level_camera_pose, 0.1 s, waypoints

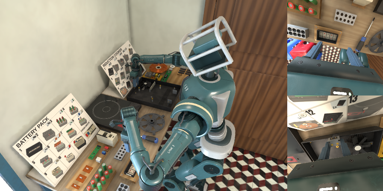R -100 989 1338, -5 99 -11, 40 12 91, 33. L -96 886 697, 0 100 1, 40 -1 91, 80. Base. Camera 1856, -3 64 77, 100 4 0
R475747584495599489540512591033 L476721424500600501540499591080 B500500500

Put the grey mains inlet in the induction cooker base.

R475747584495599489540512591000 L476721424500600501542499591080
